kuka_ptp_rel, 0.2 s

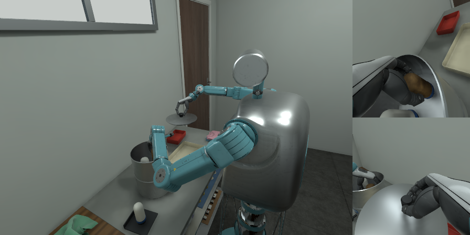R joints 78 50 -69 82 108 -50 9, 570 -177 371, -16 58 -80, 92 37 9, 22, tips 15 27 124, 21 67 125, 4 61 125. L joints 50 24 -45 92 33 -76 26, 564 129 227, 0 1 -100, -95 30 1, 57, tips 15 -11 124, 22 -83 126, 4 -83 125. Torso joints 399. Base. Camera -117 722 851, 58 -71 -41, -79 -60 -9

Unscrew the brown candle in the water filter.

R: PTP_REL {A1 0.00, A2 0.04, A3 0.00, A4 0.08, A5 -0.02, A6 0.02, A7 0.05}
R: GRIP(7.1)
L: PTP_REL {A1 1.48, A2 1.32, A3 0.05, A4 -3.05, A5 9.47, A6 3.53, A7 -13.60}
L: GRIP(47.6)
L: SET_thumb({thumb_x 0.1, thumb_y -1.2, thumb_z 0.0})
L: SET_middle({middle_x 0.0, middle_y 1.1, middle_z 0.0})
